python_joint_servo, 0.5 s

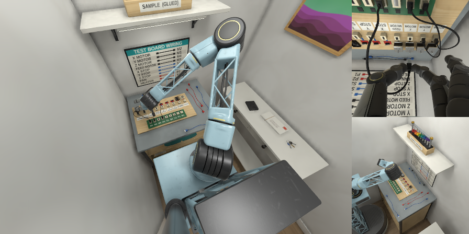R joints 38 58 72 139 -124 64 27, 627 159 187, 63 2 -77, 1 100 4, 9, tips 0 -20 176, 30 94 176, 0 12 177, -30 94 176. Torso joints 613. Base. Camera 4 178 900, 50 -20 -84, -37 -93 0
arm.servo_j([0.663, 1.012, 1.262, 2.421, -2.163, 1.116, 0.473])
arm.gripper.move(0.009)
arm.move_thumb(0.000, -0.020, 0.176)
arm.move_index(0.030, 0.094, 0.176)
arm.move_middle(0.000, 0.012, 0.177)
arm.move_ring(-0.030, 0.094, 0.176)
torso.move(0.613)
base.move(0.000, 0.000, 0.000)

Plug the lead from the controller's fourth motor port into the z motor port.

arm.servo_j([0.598, 1.119, 1.153, 2.383, -2.278, 1.160, 0.530])
arm.gripper.move(0.000)
arm.move_thumb(0.000, -0.014, 0.174)
arm.move_index(0.030, 0.094, 0.177)
arm.move_middle(0.000, 0.003, 0.173)
arm.move_ring(-0.030, 0.094, 0.177)
